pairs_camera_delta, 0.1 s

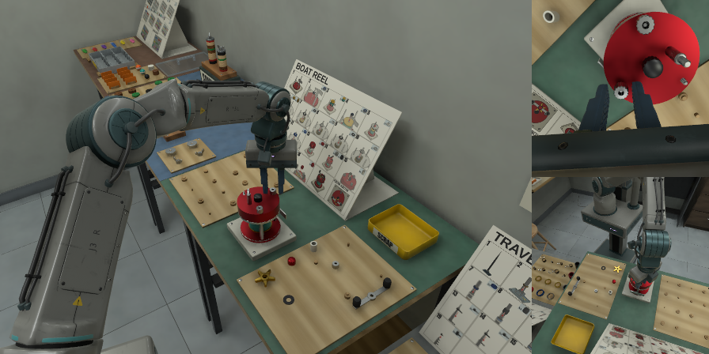R 18 26 962, 5 79 61, -100 0 8, 25. Camera 731, -5 -79 -61

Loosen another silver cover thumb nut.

position x=-1 y=+0 z=+1 grip=-25
